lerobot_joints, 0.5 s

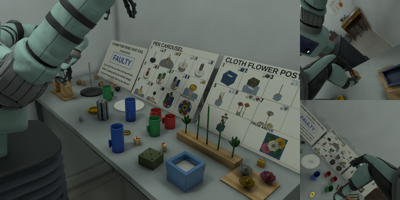R joints 144 60 -85 103 -112 106 -140, 453 -66 432, 0 0 -100, 100 0 0, 81, tips 13 -10 103, 18 89 104, 3 89 105. L joints 74 84 -69 105 -96 121 19, 384 321 110, 0 -1 -100, 92 39 0, 7, tips 13 -25 104, 13 -51 105, 5 -37 55. Torso joints 197. Base. Camera -44 -880 530, 56 73 -39, 79 -61 -1
{"right_j1.pos": 144.4, "right_j2.pos": 59.9, "right_j3.pos": -85.0, "right_j4.pos": 102.7, "right_j5.pos": -112.1, "right_j6.pos": 106.1, "right_j7.pos": -139.9, "right_grip.pos": 100, "right_thumb_x.pos": 12.6, "right_thumb_y.pos": -10.3, "right_thumb_z.pos": 103.3, "right_index_x.pos": 17.8, "right_index_y.pos": 89.0, "right_index_z.pos": 104.3, "right_middle_x.pos": 3.4, "right_middle_y.pos": 89.5, "right_middle_z.pos": 105.3, "left_j1.pos": 74.5, "left_j2.pos": 83.6, "left_j3.pos": -68.8, "left_j4.pos": 104.6, "left_j5.pos": -96.1, "left_j6.pos": 120.8, "left_j7.pos": 19.1, "left_grip.pos": 8, "left_thumb_x.pos": 12.9, "left_thumb_y.pos": -24.9, "left_thumb_z.pos": 103.8, "left_index_x.pos": 13.4, "left_index_y.pos": -51.3, "left_index_z.pos": 104.9, "left_middle_x.pos": 5.1, "left_middle_y.pos": -37.0, "left_middle_z.pos": 55.2, "t1.pos": 197.2, "forward.pos": 0.0, "left.pos": 0.0, "turn_left.pos": 0.0}

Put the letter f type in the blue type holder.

{"right_j1.pos": 144.4, "right_j2.pos": 59.9, "right_j3.pos": -85.0, "right_j4.pos": 102.7, "right_j5.pos": -112.1, "right_j6.pos": 106.1, "right_j7.pos": -139.9, "right_grip.pos": 100, "right_thumb_x.pos": 12.6, "right_thumb_y.pos": -10.2, "right_thumb_z.pos": 103.3, "right_index_x.pos": 17.8, "right_index_y.pos": 89.0, "right_index_z.pos": 104.3, "right_middle_x.pos": 3.4, "right_middle_y.pos": 89.4, "right_middle_z.pos": 105.3, "left_j1.pos": 92.1, "left_j2.pos": 80.7, "left_j3.pos": -85.4, "left_j4.pos": 107.9, "left_j5.pos": -117.3, "left_j6.pos": 139.4, "left_j7.pos": -22.5, "left_grip.pos": 0, "left_thumb_x.pos": 13.9, "left_thumb_y.pos": -34.0, "left_thumb_z.pos": 101.5, "left_index_x.pos": 15.0, "left_index_y.pos": -42.3, "left_index_z.pos": 101.9, "left_middle_x.pos": 5.1, "left_middle_y.pos": -37.5, "left_middle_z.pos": 53.6, "t1.pos": 197.2, "forward.pos": 0.0, "left.pos": 0.0, "turn_left.pos": 0.0}
